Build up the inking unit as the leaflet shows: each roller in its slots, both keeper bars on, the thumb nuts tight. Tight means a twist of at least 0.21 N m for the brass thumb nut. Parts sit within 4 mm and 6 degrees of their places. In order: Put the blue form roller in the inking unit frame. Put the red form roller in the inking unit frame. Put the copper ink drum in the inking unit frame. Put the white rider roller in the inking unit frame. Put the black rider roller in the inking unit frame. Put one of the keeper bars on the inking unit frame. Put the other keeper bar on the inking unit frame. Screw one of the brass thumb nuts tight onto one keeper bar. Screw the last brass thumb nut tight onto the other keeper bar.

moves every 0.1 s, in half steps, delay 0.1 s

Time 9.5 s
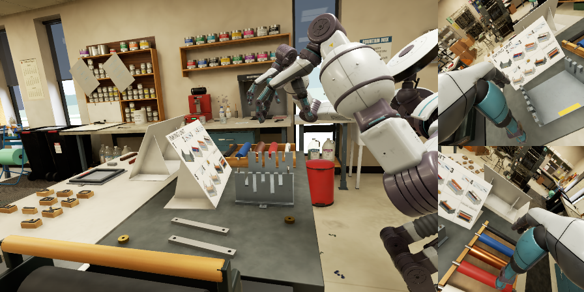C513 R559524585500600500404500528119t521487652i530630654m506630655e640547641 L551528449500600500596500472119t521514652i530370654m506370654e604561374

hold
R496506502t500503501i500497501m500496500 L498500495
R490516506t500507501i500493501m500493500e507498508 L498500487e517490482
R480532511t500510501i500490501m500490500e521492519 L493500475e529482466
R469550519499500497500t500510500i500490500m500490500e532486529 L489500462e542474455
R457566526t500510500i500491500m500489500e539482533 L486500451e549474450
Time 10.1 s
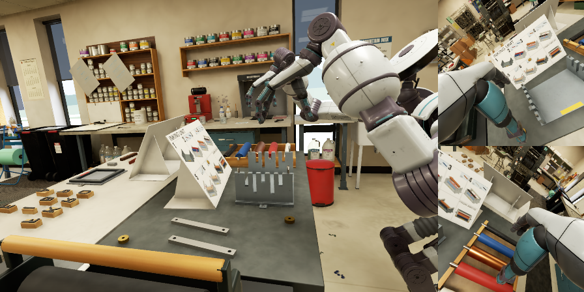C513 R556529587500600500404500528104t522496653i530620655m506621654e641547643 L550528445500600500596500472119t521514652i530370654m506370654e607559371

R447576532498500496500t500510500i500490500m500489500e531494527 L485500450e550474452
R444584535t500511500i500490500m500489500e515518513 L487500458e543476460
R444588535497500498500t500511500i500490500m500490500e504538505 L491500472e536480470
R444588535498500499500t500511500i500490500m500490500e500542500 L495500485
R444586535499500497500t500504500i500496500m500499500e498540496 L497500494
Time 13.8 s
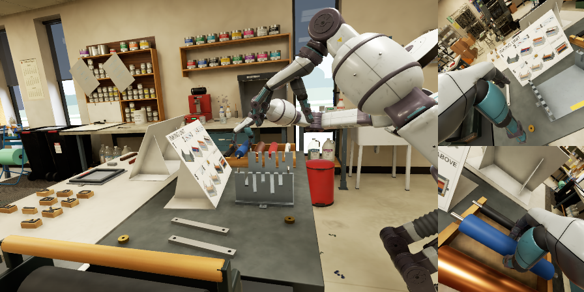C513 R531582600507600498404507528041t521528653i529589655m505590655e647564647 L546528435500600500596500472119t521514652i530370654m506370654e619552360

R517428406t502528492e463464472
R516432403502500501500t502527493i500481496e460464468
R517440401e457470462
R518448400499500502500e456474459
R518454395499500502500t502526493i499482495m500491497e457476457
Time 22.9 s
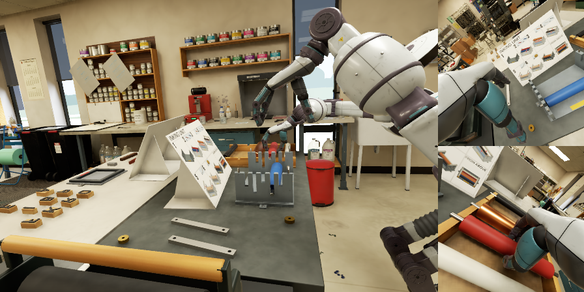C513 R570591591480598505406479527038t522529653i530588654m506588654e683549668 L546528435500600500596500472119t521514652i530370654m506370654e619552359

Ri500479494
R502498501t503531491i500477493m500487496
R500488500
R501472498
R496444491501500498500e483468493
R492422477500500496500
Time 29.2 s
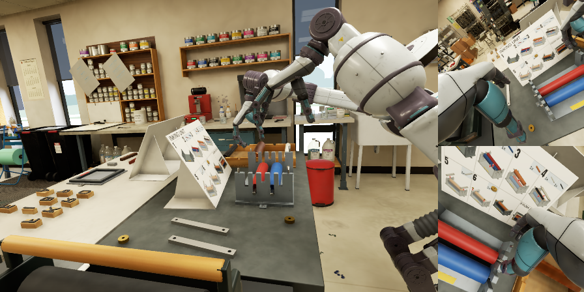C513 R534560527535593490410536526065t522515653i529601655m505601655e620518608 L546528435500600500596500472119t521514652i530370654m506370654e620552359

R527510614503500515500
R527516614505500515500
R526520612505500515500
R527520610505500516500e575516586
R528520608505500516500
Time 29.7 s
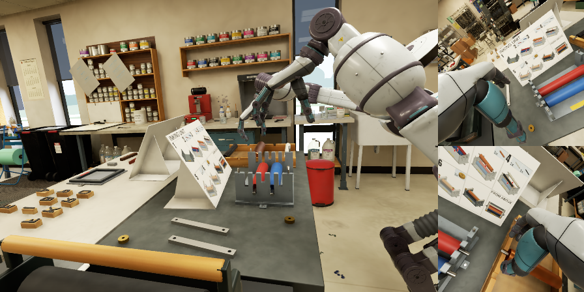C513 R542563561519598494406520527065t522515653i529601655m505601655e641522639 L546528435500600500596500472119t521514652i530370654m506370654e619552359

R532520610505500516500
R532522610505500515500e583526572
R529520604505500515500e583524565
R523516589504500514500e573520553 Le500500500
R518514565501500510500
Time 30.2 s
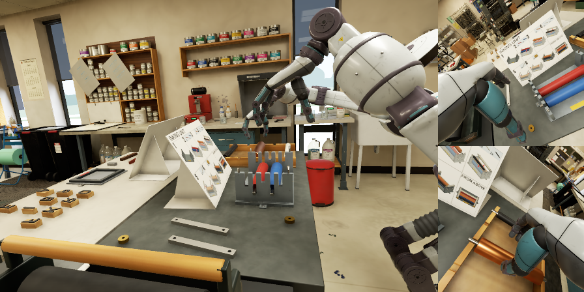C513 R549568589504600498404504527065t522515653i529601655m505601655e663529657 L547528435500600500596500472119t521514652i530370654m506370654e620551359

R510506543502500505500
R503502520
hold
hold
hold
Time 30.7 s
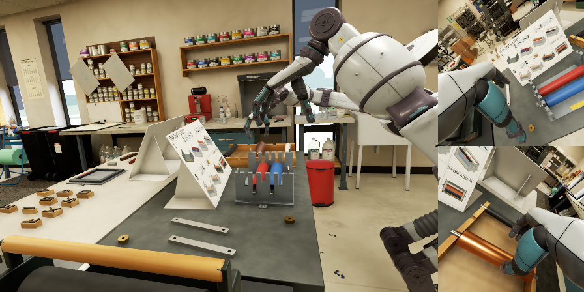C513 R550570597500600499404500527065t522515653i529601655m505601655e667531660 L546528435500600500596500472119t521514652i530370654m506370654e619552359

R500508500
R499520502
R499540502
R499554502500502500500e499518502
R500562500e501518503
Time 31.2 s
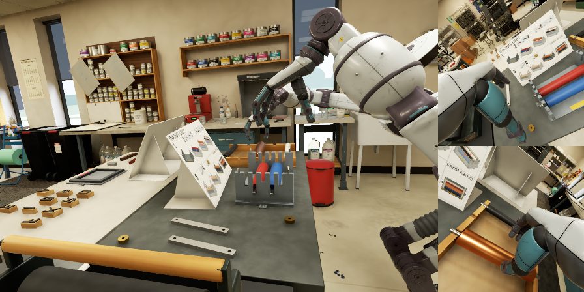C513 R550576597500600499404500528065t522515653i529601655m505601655e667534660 L547528435500600500596500472119t521514652i530370654m506370654e619552359

R500558500
R502550501
R502540501t500503500i500498500m500498500
R500530500t500507500i500495500m500495500
R501524498t500510500i500492500m500491500
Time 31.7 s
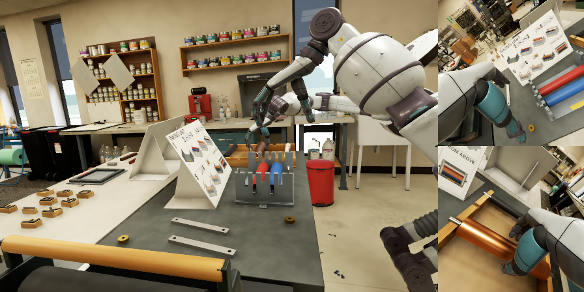C513 R550589597500600499404500528062t522517653i529600655m505600655e668539661 L546528435500600500596500472119t521514652i530370654m506370654e619552359

R501512498t500511500i500490500m500490500
R500504500t500499500i500498500m500499500
Rt500506499i500496499m500499499
Rt501520496i500488498m501494498
Rt503532492i500481496m501490497
Ri500481496
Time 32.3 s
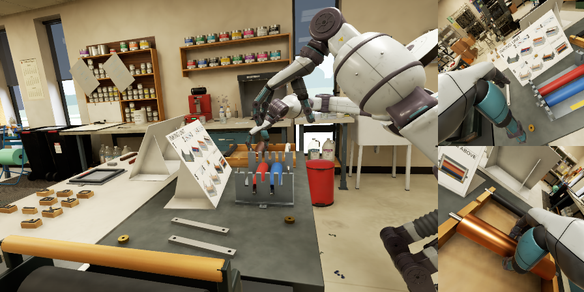C513 R551591597500600499404500528046t522525653i530591654m506592654e668540661 L547528435500600500596500472119t521514652i530370654m506370654e619552359

R498498499t503533491i500478495m500488497
R498486499
R499470497
R500440488e496472495
R501416473e486456488
R499404444t503532491i499480495e469454478
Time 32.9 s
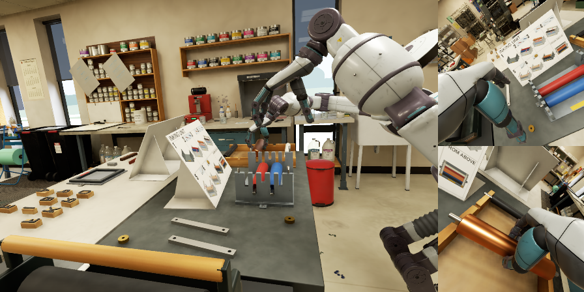C513 R550582595500600499404500528045t522526653i530591655m506591654e666535660 L546528435500600500596500472119t521514652i530370654m506370654e619552359

R496414417e451456465 Le500500500
R492426401t503530492i500481495m500489497e439456454
R490430400e437454448
R494440398e438462447
R494448393m501490497e437464441
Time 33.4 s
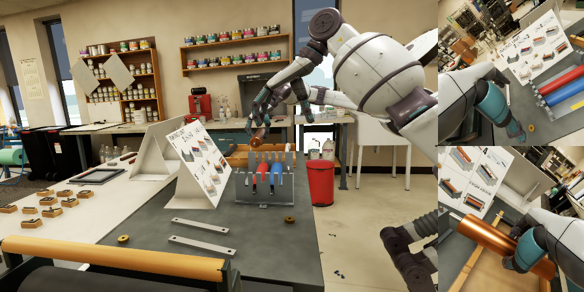C513 R549564571500600499404500528045t522526653i530591654m505591654e652524648 L546528435500600500596500472119t521514652i530370654m506370654e619552359

R493460388e437464437
R490468384e437466432
R493482383e438472428
R492486385e436482422
R494492384e438486419
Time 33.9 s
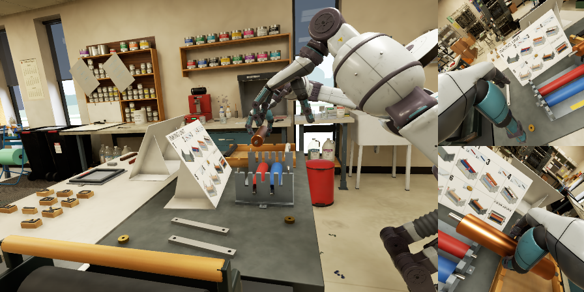C513 R546559544500600499404500529045t522526653i530591654m506591654e638518634 L546528435500600500596500472119t521514652i530370654m506370654e619552359

R495496382e443484417
R493494383e446480409
R493492383e450484410
R492496385501498503500e454486407
R493506388e457494406
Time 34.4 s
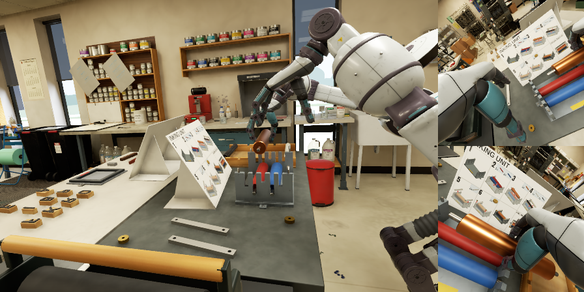C513 R544559513500600500404501528045t522526653i530591654m506591654e623514611 L546528435500600500596500472119t521514652i530370654m506370654e619552359

R495520400e462504417
R497530416e469512429
R499524442e479510449
R499514465e488510472
R500502488e495502485
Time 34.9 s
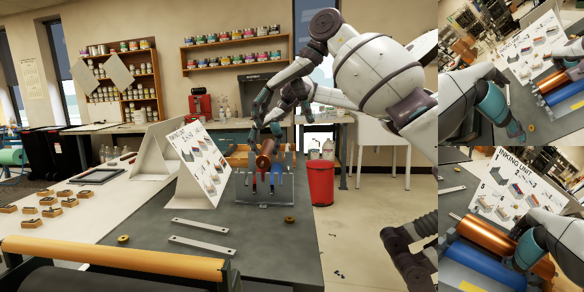C513 R542566491500600500404500528045t522526653i530591654m506591654e613516591 L546528435500600500596500472119t521514652i530370654m506370654e619552359

Re499500497
R502492501
hold
hold
hold
hold
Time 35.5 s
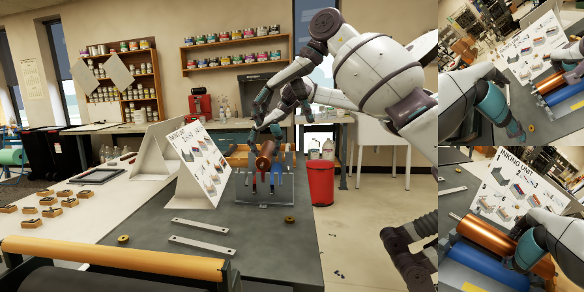C513 R542567490499600500404499528045t522526653i530591654m506591654e613516590 L546528435500600500596500472119t521514652i530370654m506370654e619552359

R504492500
hold
hold
hold
R500502500500502500500
R500510500
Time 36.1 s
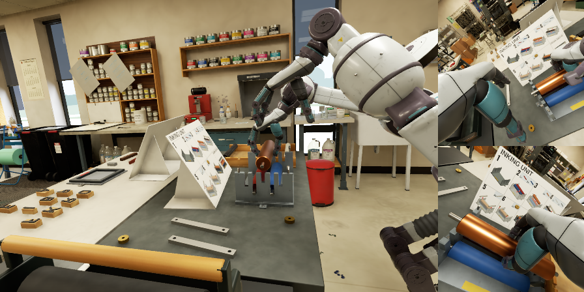C513 R542567490499600500404499528045t522526653i530591654m506591654e613517590 L546528435500600500596500472119t521514652i530370654m506370654e619552359

R502520501500502500500e497510501
R502524501e497510501
R503526499e498512503
R503526499e497512501
R502528501e497512501
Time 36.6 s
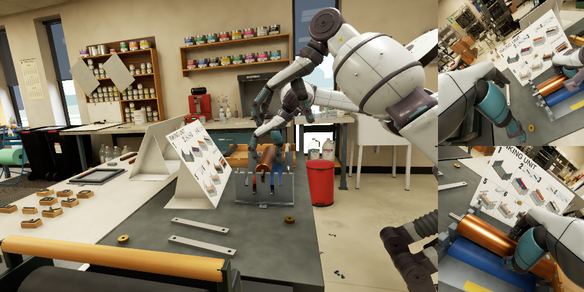C513 R543574490499600500404500529045t522526653i530591654m506591654e612520590 L546528435500600500596500472119t521514652i530370654m506370654e619552359

R500528500e497512501
R501520498e498512503
R503518499t502523495i499486497m500492498e496512502
Rt501508499i500495499m500497499e500506500
R502500501t500499500i500501500m500501500
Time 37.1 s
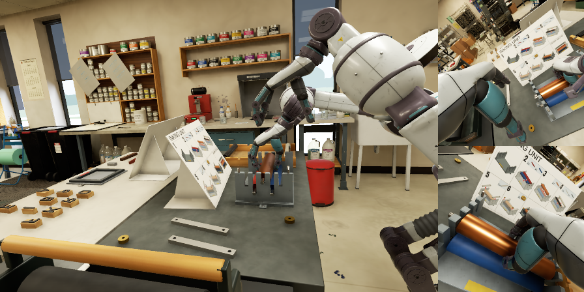C513 R542581490499600500404499529045t522525653i530591654m506592654e611523590 L546528435500600500596500472119t521514652i530370654m506370654e619552359

hold
Rm500501500
Rt500499500i500501500
Rt500498500i500503500m500503500
Rt500496500i500504500m500504500
Rm500503500
Ri500501500m500501500
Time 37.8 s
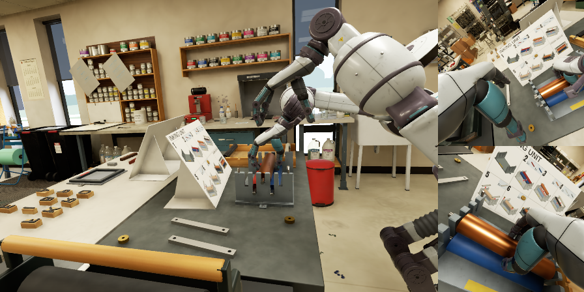C513 R543581490499600500404499529055t522521653i530596654m506597655e611523590 L546528435500600500596500472119t521514652i530370654m506370654e619552359

Ri500499500m500499500
Rt499500500
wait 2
R500488500t500501500
R499474502
R501452510499500497500e509470505
R508438523t500502500i500499500m500498500
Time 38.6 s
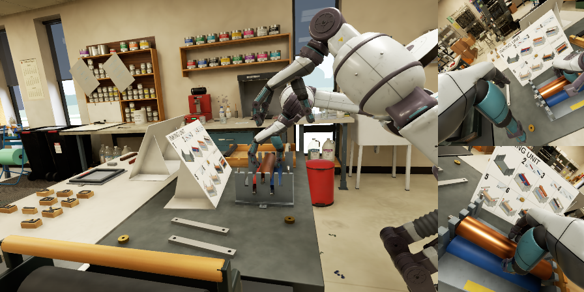C513 R543578490500600500404500529055t521520653i530595654m506596655e611522590 L546528435500600500596500472119t521514652i530370654m506370654e619552359

R520438553498500496500t500505500i500495500m500495500
R531452582498500495500
R535460600498500492500t500504500i500496500m500496500e543486591
R537464601499500490500m500499500e547488591
R538468600497500489500t501510498i500493499m500496499e551490589
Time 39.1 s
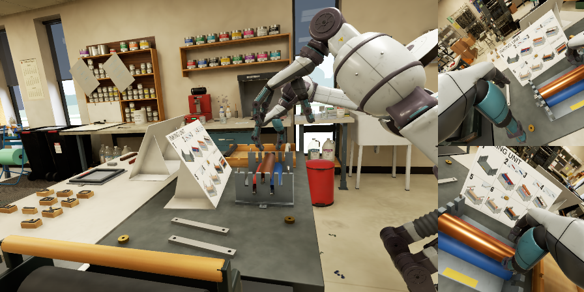C513 R549564508504600498404504529045t521525653i530590654m506591655e619516604 L546528435500600500596500472119t521514652i530370654m506370654e619552359

R540476599499500490500t500501500i500499500m500499500
R539486601499500490500t500504500i500497500m500498500
R540498603499500490500t499497501i500503501m500501501e557516585
R539510605497500489500e563516584
R540516603497500489500i500502500e565520580
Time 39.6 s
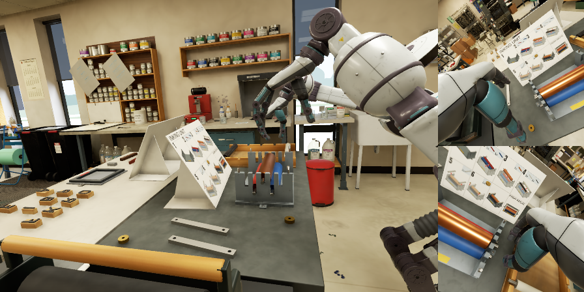C513 R561560537512599496405513528040t521528653i530588655m506589655e636518632 L546528435500600500596500472119t521514652i530370654m506370654e619552359

R541520602499500490500e567524577
R539522601499500490500t500499500e570526574
R539526601499500490500e572526568
R538524602498500492500e577528567
R538522602498500492500e578526561
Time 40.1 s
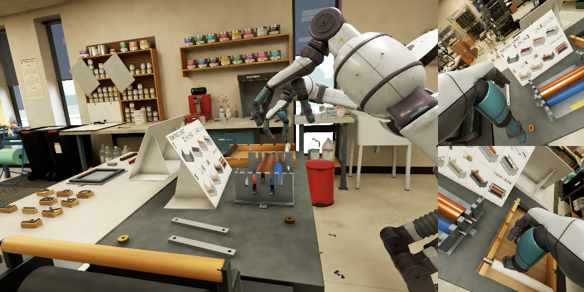C513 R571566561519598494406520528042t521527653i530589655m506589655e651523648 L546528435500600500596500472119t521514652i530370654m506370654e620552359

R539522601499500490500e579526556
R537522592499498490500e571522545
R531518580498498492500
R523512557498500495500
R514508536
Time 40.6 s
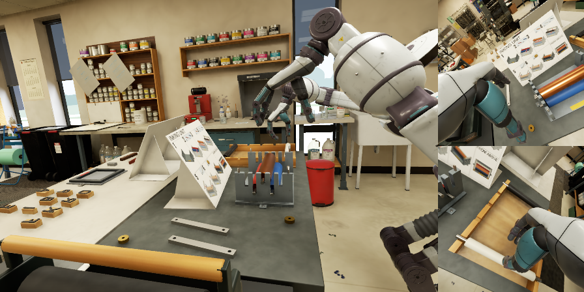C513 R582571586526596492408527527042t521527653i530589655m506589655e673531663 L547528435500600500596500472119t521514652i530370654m506370654e620552359

R505502515
R500500504
hold
hold
R503512499
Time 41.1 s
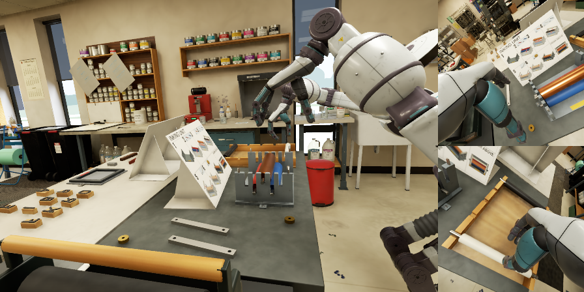C513 R582571588526596492408528527042t521527653i530589655m506589655e675531664 L546528435500600500596500472119t521514652i530370654m506370654e619552359

R508528498
R514552496
R517568494e513526510
R517566494e510518506 Le500500500
R515554495t500502500i500499500m500497499
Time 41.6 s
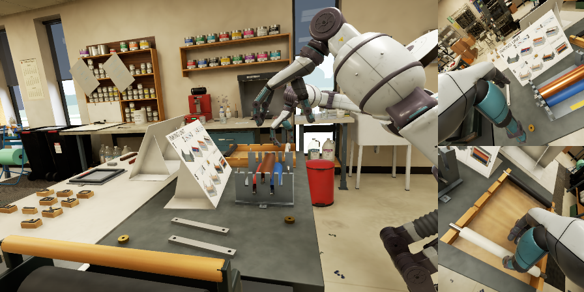C513 R585583587526596492408528527042t521527653i530589655m506589655e677535665 L547528435500600500596500472119t521514652i530370654m506370654e619552359

R513538498500500500500t500505500i500495500m500494499
R513534498t500508500i500492500m500491500
Rt500510500i500490500m500490500
R500506500m499498500
Rt501505499i500497499m500499499
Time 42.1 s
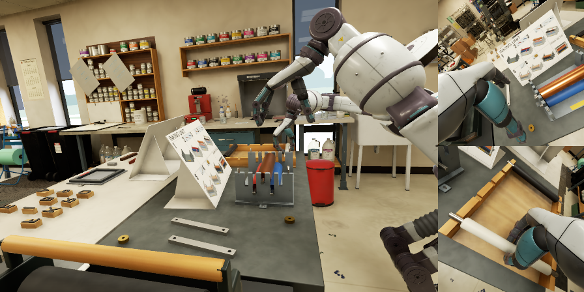C513 R588591586527596492408528527025t521535653i530580655m506580655e679539666 L546528435500600500596500472119t521514652i530370654m506370654e619552359

Rt502517494i499491496m500496497
Rt503529489i499483493m500491496
Rt503529489i499482493m500491496
R497496501t503530489i500480494m500489497
R497486501
R496468500
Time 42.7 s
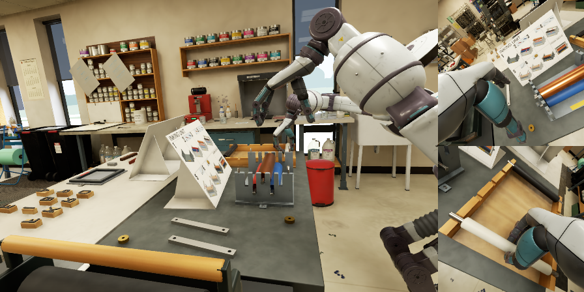C513 R588591586527596492408528527021t521537653i530579654m505580654e678539666 L547528435500600500596500472119t521514652i530370654m506370654e619552359

R492444491500500500500
R486426476499500497500e469464482 Le500498500
R469424450498500495500e440456468
R451430428498500492500e412456448
R441440414497500489500e399458436
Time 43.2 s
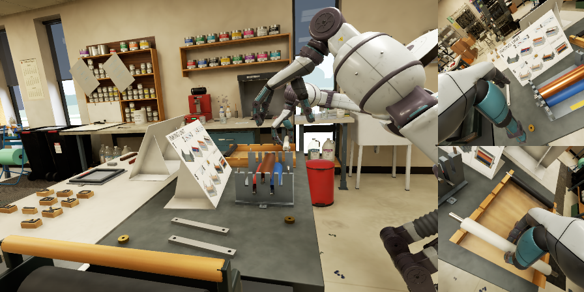C513 R584577581528596491408530527021t521537653i530579654m505580654e672533662 L547528435500600500596500472119t521514652i530370654m506370654e619552359

R440446411497500489500e402462430 Le500502500
R441454409499500490500e405468425
R442462407498500492500e409474421
R437470404498500492500e412478416
R435480403498500492500e417482411
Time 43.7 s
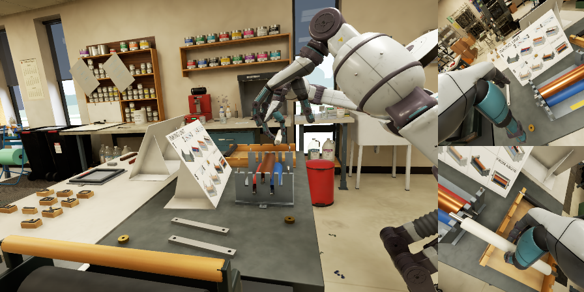C513 R568564555538592489412540526021t521537653i530579654m505580654e641523639 L546528435500600500596500472119t521514652i530370654m506370654e619552359

R436490402496500491500e420486406
R436496402498500492500e427492406
R435498403498500492500e432496401
R435502403498500492500e438498398
R434504405497500494500e439502392
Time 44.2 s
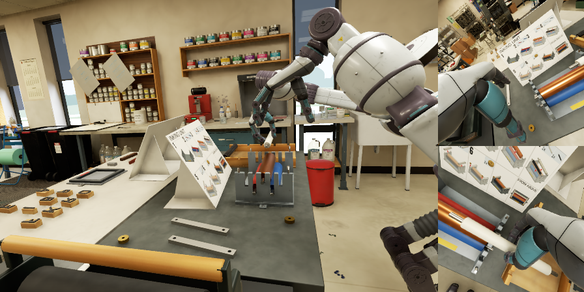C513 R551562529547587487416549525021t521538652i530579654m505580654e622520612 L547528435500600500596500472119t521514652i530370654m506370654e619552359

R437502404497500494500e448500390
R438506403498500492500e453502381
R437512404498500492500e456508374
R441522414497500494500e463516383
R449532427497500494500e473520397
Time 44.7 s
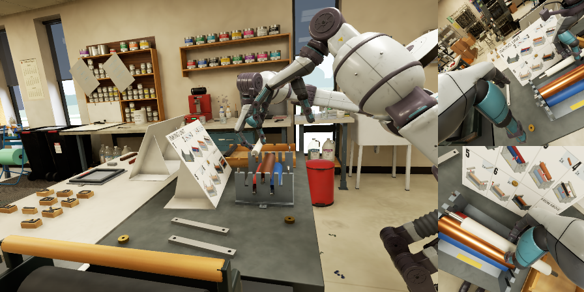C513 R536563506554583485420556523021t521538652i530579654m505580654e611521587 L547528435500600500596500472119t521514652i530370654m506370654e619552360

R464528450e482516423
R478520469e491514456
R491508488499502502500e497506485
Re498502496
hold
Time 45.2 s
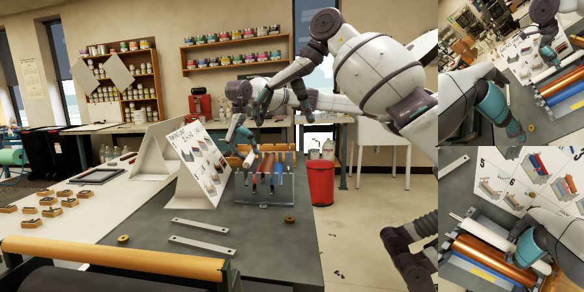C513 R528569494557580483423559523021t521538652i530579654m505580654e606525568 L546528435500600500596500472119t521514652i530370654m506370654e619552359

hold
R500506500500498500500
R499514502
R499524502
R499530502502500501500
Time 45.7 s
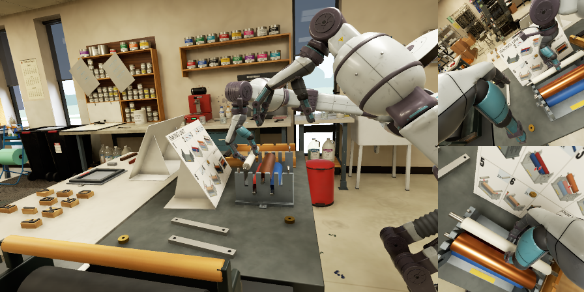C513 R528570494557581484423559522021t521538652i530579654m505580654e606526569 L546528435500600500596500472119t521514652i530370654m506370654e619552359

R500538500
R498542499500500500500e496516502
R500542500
R499536502
R499528502
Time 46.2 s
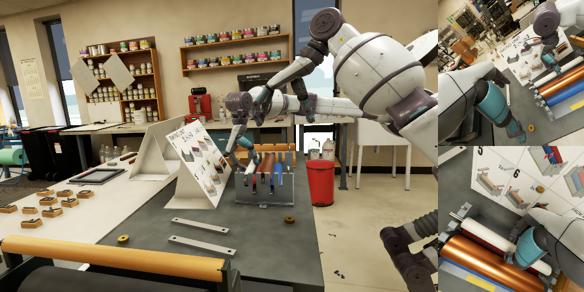C513 R527582494557581484423559522021t521538652i530579654m505580654e605532571 L546528435500600500596500472119t521514652i530370654m506370654e619552359

R499520502t501522493i499484495m501491497
R499510502t500508498i500495499m500497499
R497504501t500499500i500501500m500501500
R497502501
Ri500501500m500501500
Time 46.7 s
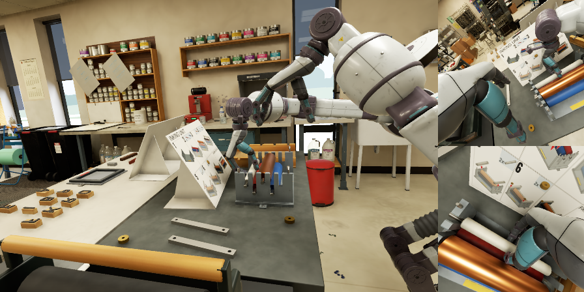C513 R527585494557581484422559522024t521535653i530580655m505580655e605534571 L547528435500600500596500472119t521514652i530370654m506370654e619552359

Rt500501500i500501500m500501500
Rt500499500i500503500m500503500
R497500501t500499499
R492490502
R484478505
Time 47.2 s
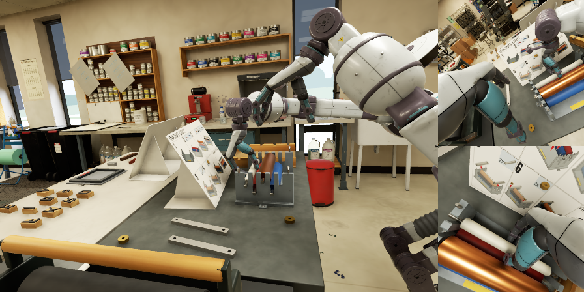C513 R527585494557581484422559522030t521533653i530583655m505583655e605534570 L547528435500600500596500472119t521514652i530370654m506370654e619552359

R471456511
R463440520501500503500t500497501i500503500m500503500
R472434549504500514500t500494501i500506500m500506500e509456521
R487440580508500523500t500492501i500507500m500507500e520450583
R501442604508500527500e530456621
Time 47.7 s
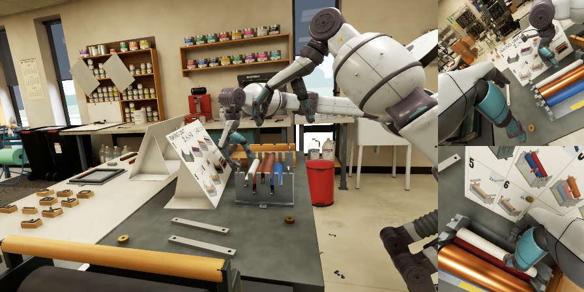C513 R520574499554583485420556523036t521530653i530586655m505587655e606528567 L546528434500600500596500472119t521514652i530370654m506370654e619552359

R507446610508500530500t500497500e538462627
R505450609507500532500e543464623
R506460607508500530500e548474617
R506472611508500530500e552482615
R507490614508500530500e558492613
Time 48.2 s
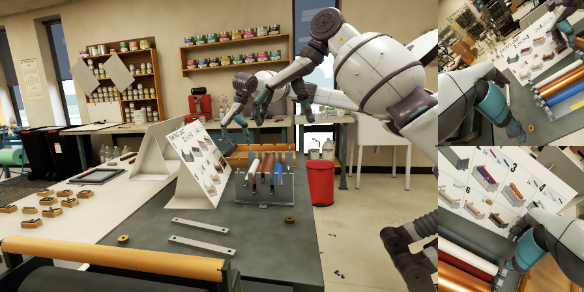C513 R519561528529595492408530526045t521525653i530591655m505591655e616517599 L546528435500600500596500472119t521514652i530370654m506370654e619552359

R507502617508500530500e560504610
R507514617508500527500e561514604
R504522615508500527500e566518599
R505524613508500530500e567522593
R507526612508500530500e570530591
